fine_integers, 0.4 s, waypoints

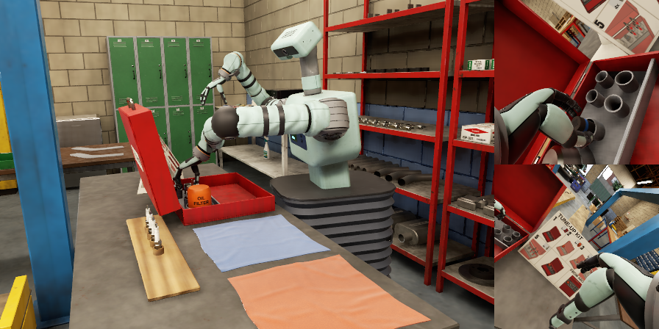R 348 -440 336, 0 0 -100, 100 0 0, 81, tips 13 -10 103, 18 89 104, 3 90 105. L 495 -65 67, 3 2 -100, -98 18 -2, 38, tips 13 -14 104, 18 -65 105, 4 -65 105. Base. Camera 518 1314 448, -17 -96 -22, -98 18 -3
34817,-43984,33550,-22176,-22194,-24,8060,1262,-1026,10333,1783,8897,10428,339,8953,10527,49478,-6452,6740,-19819,23887,-5,3819,1299,-1394,10437,1828,-6461,10493,353,-6484,10535,0,0,0

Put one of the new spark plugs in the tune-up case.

34831,-43994,33543,-22177,-22195,-22,8060,1259,-1023,10333,1785,8896,10429,338,8951,10528,49508,-6434,11299,-19822,23881,-8,3847,1303,-1356,10491,1825,-6469,10490,359,-6533,10455,0,0,1
